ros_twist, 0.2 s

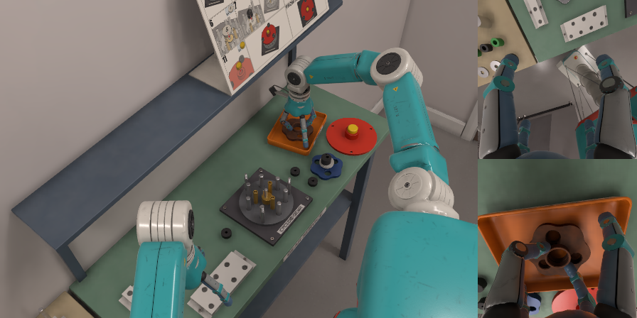R 350 -693 26, 0 0 -100, -89 -46 0, 32, tips 0 -22 122, 75 0 122, 0 23 122, -83 0 119. L 418 17 322, 0 0 -100, 0 -100 0, 126, tips 0 73 123, 73 0 123, 0 -73 123, -73 0 123. Camera 197 328 1100, 21 -61 -77, -96 -27 -5

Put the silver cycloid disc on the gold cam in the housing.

right_twist: {linear: {x: 0.000, y: 0.005, z: 0.037}, angular: {x: 0.00, y: 0.00, z: 0.00}}
right_gripper: {position: 0.038}
right_thumb: {thumb_x: 0.000, thumb_y: -0.018, thumb_z: 0.000}
right_index: {index_x: 0.015, index_y: 0.000, index_z: -0.007}
right_middle: {middle_x: 0.000, middle_y: 0.018, middle_z: 0.000}
right_ring: {ring_x: -0.004, ring_y: 0.000, ring_z: -0.006}
left_twist: {linear: {x: 0.000, y: 0.000, z: 0.000}, angular: {x: 0.00, y: 0.00, z: 0.00}}
left_gripper: {position: 0.126}
left_thumb: {thumb_x: 0.000, thumb_y: 0.000, thumb_z: 0.000}
left_index: {index_x: 0.000, index_y: 0.000, index_z: 0.000}
left_middle: {middle_x: 0.000, middle_y: 0.000, middle_z: 0.000}
left_ring: {ring_x: 0.000, ring_y: 0.000, ring_z: 0.000}
